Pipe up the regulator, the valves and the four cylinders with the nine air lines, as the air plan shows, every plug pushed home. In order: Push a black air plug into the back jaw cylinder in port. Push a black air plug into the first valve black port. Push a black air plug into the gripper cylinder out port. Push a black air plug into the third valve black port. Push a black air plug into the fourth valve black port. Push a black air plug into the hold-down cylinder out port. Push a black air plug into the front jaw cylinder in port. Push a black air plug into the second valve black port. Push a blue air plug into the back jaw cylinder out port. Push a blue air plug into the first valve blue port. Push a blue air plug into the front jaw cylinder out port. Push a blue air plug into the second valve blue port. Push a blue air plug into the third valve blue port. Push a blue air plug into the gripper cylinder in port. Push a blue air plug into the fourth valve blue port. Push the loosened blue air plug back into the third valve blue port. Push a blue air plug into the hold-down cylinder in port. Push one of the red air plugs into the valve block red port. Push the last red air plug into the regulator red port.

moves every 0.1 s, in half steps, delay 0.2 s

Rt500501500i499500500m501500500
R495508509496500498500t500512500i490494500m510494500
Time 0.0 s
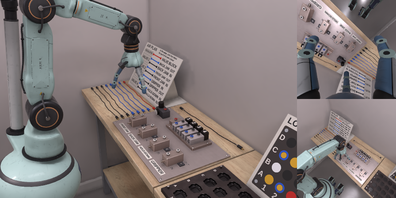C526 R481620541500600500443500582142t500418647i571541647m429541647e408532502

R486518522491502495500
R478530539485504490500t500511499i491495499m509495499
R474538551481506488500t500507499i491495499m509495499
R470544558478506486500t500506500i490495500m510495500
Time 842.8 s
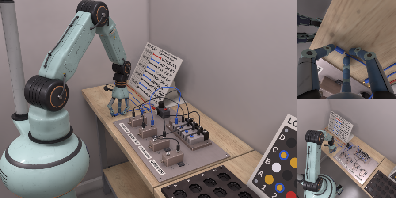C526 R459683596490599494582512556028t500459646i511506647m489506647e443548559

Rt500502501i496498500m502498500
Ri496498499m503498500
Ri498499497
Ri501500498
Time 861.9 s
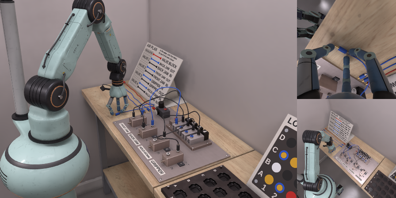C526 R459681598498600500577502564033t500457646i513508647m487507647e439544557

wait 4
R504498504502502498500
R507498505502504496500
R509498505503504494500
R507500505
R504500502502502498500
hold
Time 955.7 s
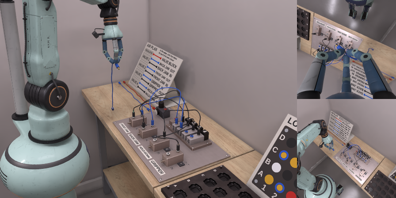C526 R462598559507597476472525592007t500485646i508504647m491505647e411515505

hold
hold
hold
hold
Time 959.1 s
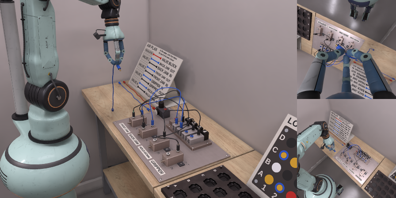C526 R465598552508597476469525592007t500485646i508504647m491505647e409514501

R516498464
R516500464498496500500
R516500464498496500500
R516498466500496500500
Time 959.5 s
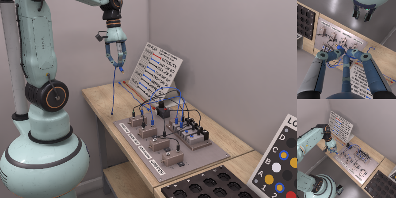C526 R468598544509597476467525591007t500485646i508504647m491505647e406514498

R514498466
R514500466500496500500
R516498466
R516498466498496498500
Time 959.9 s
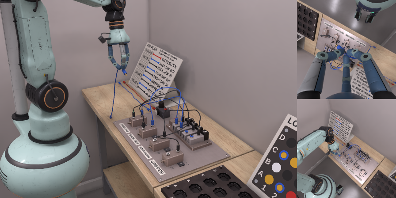C526 R471598538509597477465525590007t500485646i508504647m491505647e403514496

R516500466
R518502464500496500500
R518504464504498502500
R516506466504498502500
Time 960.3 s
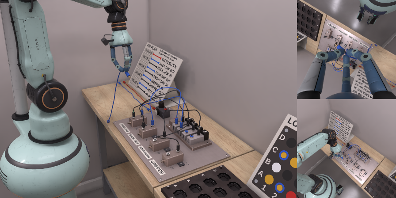C526 R475598530510597477462525589007t500485646i508504647m491505647e400514496

R516508466504498502500
R516512466504498502500
R515516468504500502500
R513520472506500501500
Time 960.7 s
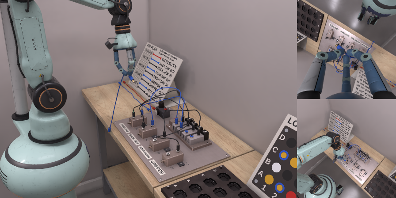C526 R479600523508598480460521589007t500485646i508504647m491505647e399514497

R513520472506498501500
R513522472504498504500
R515522472504500502500
R515522472504500502500
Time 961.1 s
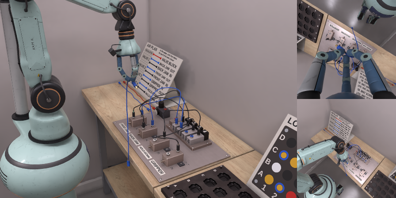C526 R482605516506599485459516590007t500485646i508504647m491505647e400514499

R515522474504498502500
R515524474504498502500
R515524474504500502500
R515524472504500502500
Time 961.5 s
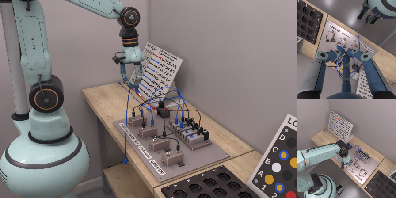C526 R485609511505599488458513590007t500485646i508504647m491505647e403514501

R515524474506498503500
R517524474508500503500
R517522474511500505500
R517522474513500507500
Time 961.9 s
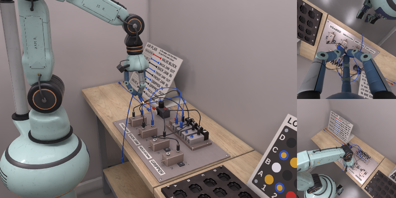C526 R489615504502600494458506590007t500485646i508504647m491505647e409515502

R519522474515502506500
R521522473515502506500
R519522476515502506500
R519522476515500506500
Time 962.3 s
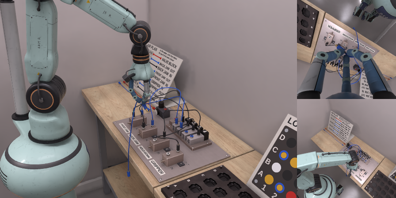C526 R492619500498600503458496591007t500485646i508504647m491505647e418515502

R519524474515500504500
R519526474515502506500
R519526476515502506500
R521526475515502506500
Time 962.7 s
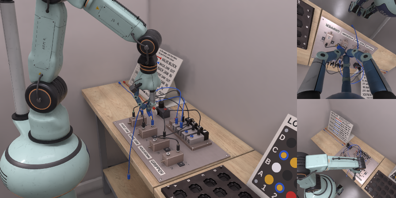C526 R496624495493599515459484590007t500485646i508504647m491505647e429518499

R522526477515502506500
R522526479515500506500t500499500
R520528482517500506500
R520528482517502506500t500499501
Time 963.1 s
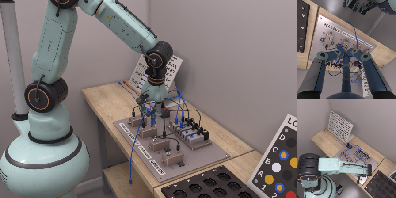C526 R501630490488596526461471588007t500485646i508504647m491505647e441522494

R520528482517502508500
R518532484519502508500
R519534488521504508500t500501499
R519532492521504508500t500502499
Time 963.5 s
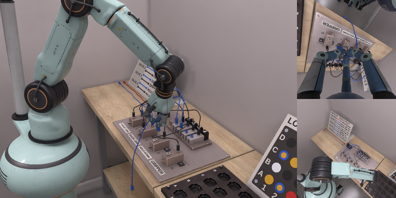C526 R505636486483591538464458583008t500484647i509504647m491505647e452528487

R522532496521504510500t500502498
R524532499523504509500
R524530501521502508500t500501499
R526528501521504506500t500499500
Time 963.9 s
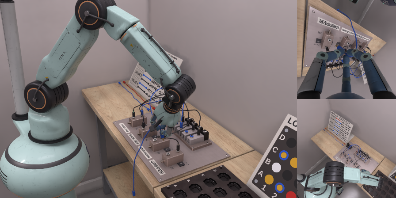C526 R510644485478581555471441575007t500486646i509504647m491505647e463538479

R525526503519504506500t500499501
R520522502515502506500
R514514502511502505500t500499501
hold
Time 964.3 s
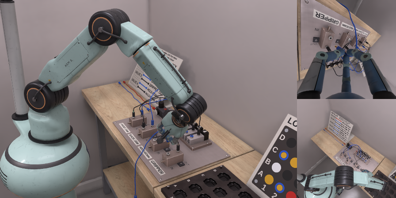C526 R515649486475571565475430567007t500485646i509504647m491504647e471548474

hold
R500500500
hold
hold
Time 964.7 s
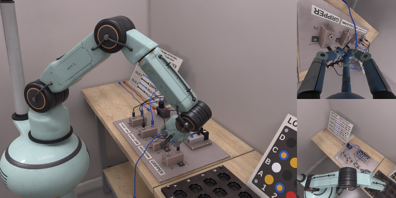C526 R516650486474569567476428565007t500485646i509504647m491504647e473549473

hold
hold
hold
hold
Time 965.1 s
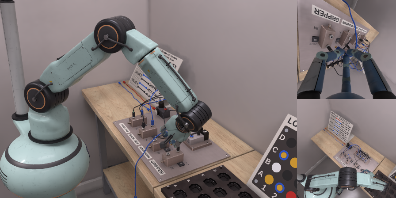C526 R516650486475570567476428565007t500485646i509504647m491504647e473549473

R500500500502500500500
hold
hold
hold
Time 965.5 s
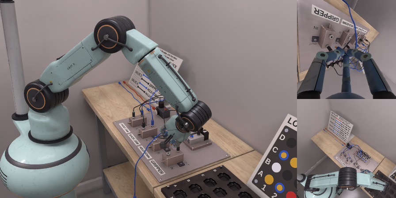C526 R516650486475569568476428565007t500485646i509504647m491504647e473550473

hold
hold
hold
hold
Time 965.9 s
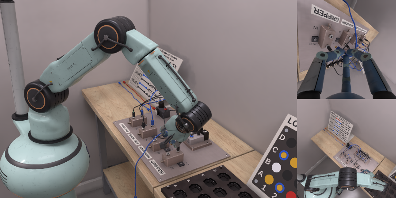C526 R516650486475569568476428565007t500485646i509504647m491504647e473550473

hold
hold
hold
hold
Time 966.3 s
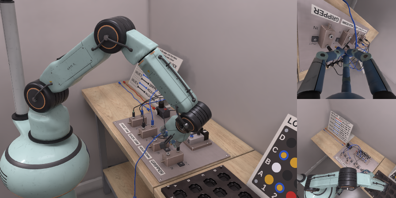C526 R516650486475569568476428565007t500485646i509504647m491504647e473550473

hold
hold
hold
hold
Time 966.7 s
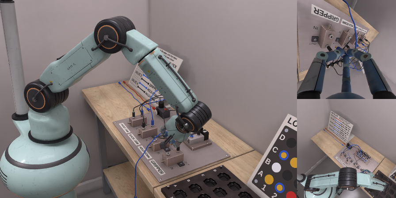C526 R516650486475569568476428565007t500485646i509504647m491504647e473550473

hold
hold
hold
hold
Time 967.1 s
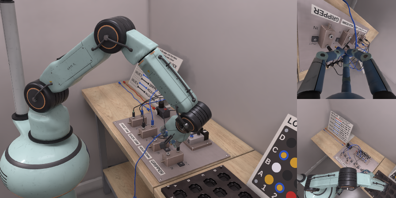C526 R516650486475569568476428565007t500485646i509504647m491504647e473550473

hold
hold
hold
hold
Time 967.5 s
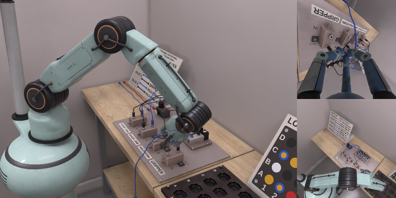C526 R516650486475569568476428565007t500485646i509504647m491504647e473550473

hold
hold
hold
hold
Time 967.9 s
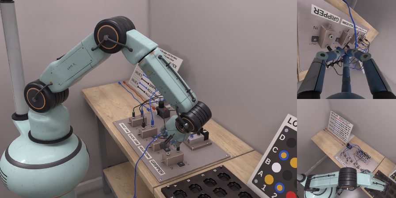C526 R516650486475569568476428565007t500485646i509504647m491504647e473550473

hold
hold
hold
R500498500498500500500
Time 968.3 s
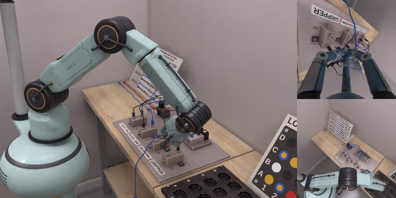C526 R516650486475569568476428565007t500485646i509504647m491504647e473550473

R494494497494500499500
R487488491492498497500
R481482488487498493500
R476478485481498492500
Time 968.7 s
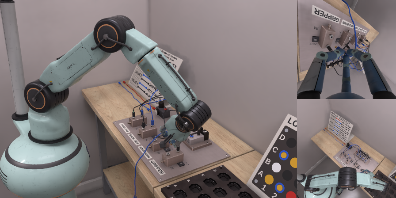C526 R515649485475572565475430567007t500485646i509504647m491504647e471547474

R474476483479498492500
R474476481479496492500
R474474481479496492500
R474474483479496494500i498500499
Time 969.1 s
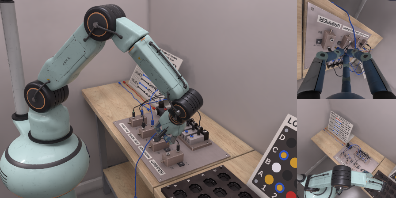C526 R510645482479580555471441575007t500485646i509504647m490504648e462538478

R474472485479496492500
R474472485479498492500
R474472485481498492500
R474472485483498494500
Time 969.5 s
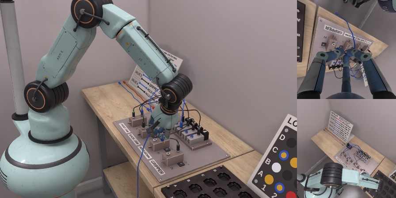C526 R505639478483589542465455582008t500485646i509504647m490504648e452529483

R476474485483498494500
R476474485483498494500
R476474485485498496500
R474472485485498496500
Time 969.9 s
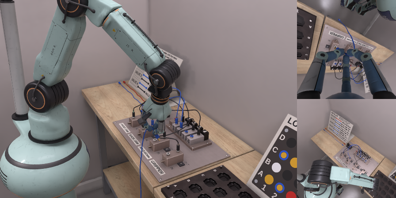C526 R499633474488595528462469587008t500485646i509504647m491504648e442523487

R474470485485498496500
R476470487485498494500
R479472488487498493500
R479470488485498494500
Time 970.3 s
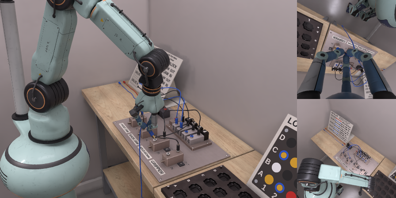C526 R494627470492598518460480589008t500485646i509504647m491504648e432519492

R478470486485498496500
R481466488485498494500
R485464490485498494500
R487462491485498494500
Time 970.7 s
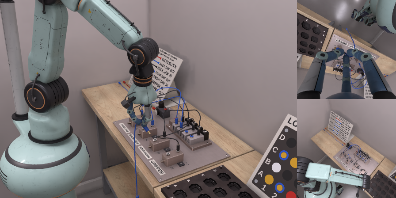C526 R490621467496600509458491590008t500485646i509504647m491504648e422516496

R489460491490498497500
R493460493494498499500
R497462492496500498500
R499460492496500498500
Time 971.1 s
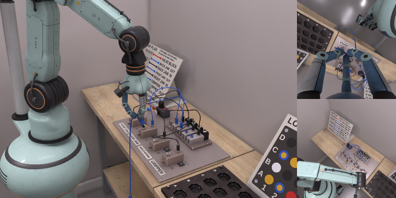C526 R487612465500600499456501590008t500485646i509504647m491504647e414515500

R499462494496498500500
R501462494496498498500
R501464492
R499462492498498498500
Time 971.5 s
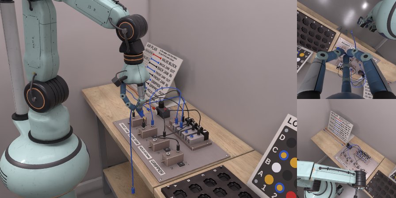C526 R487604464501600497456504590008t500485646i509504647m491505647e411515502

R499462494
R501462494496498498500
R503462494
R505462493
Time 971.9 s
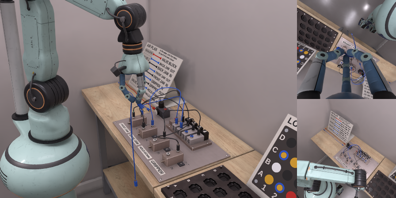C526 R487596462503600495455506589007t500485646i509504647m491505647e408514503

R503470494498500500500
R504480496
hold
R500498500
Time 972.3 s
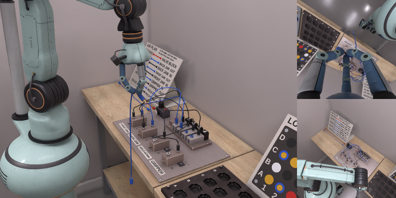C526 R488589461503600493455508589007t500485646i509504647m491505647e408514503

hold
hold
hold
hold
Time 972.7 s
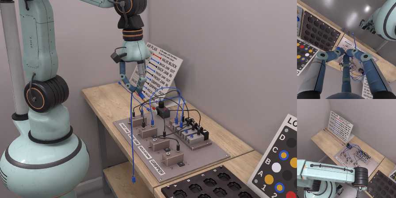C526 R488588461503600493455508589007t500485646i509504647m491505647e408514503

hold
hold
hold
hold
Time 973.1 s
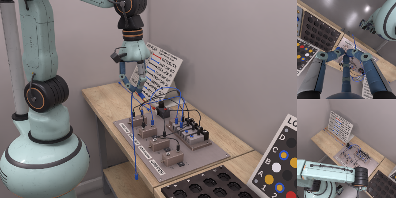C526 R488588461503600493455508589007t500485646i509504647m491505647e408514503

hold
hold
hold
hold
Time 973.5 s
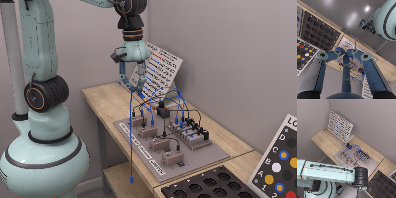C526 R488588461503600493455508589007t500485646i509504647m491505647e408514503

hold
hold
hold
hold
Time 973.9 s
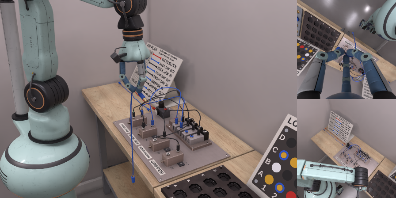C526 R488588461503600493455508589007t500485646i509504647m491505647e408514503

hold
hold
hold
hold
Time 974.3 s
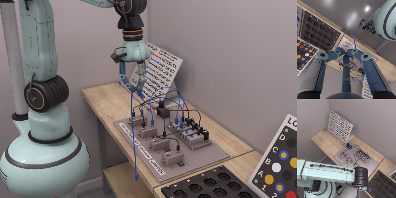C526 R488588461503600493455508589007t500485646i509504647m491505647e408514503

hold
hold
hold
hold
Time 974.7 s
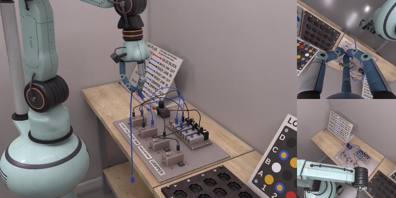C526 R488588461503600493455508589007t500485646i509504647m491505647e408514503

hold
hold
hold
hold
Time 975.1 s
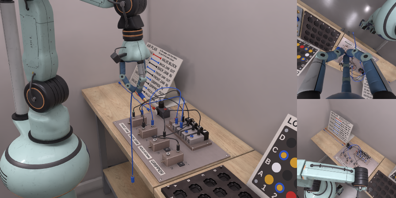C526 R488588461503600493455508589007t500485646i509504647m491505647e408514503

hold
hold
hold
hold
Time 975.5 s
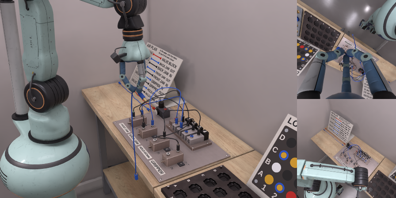C526 R488588461503600493455508589007t500485646i509504647m491505647e408514503

hold
hold
hold
hold
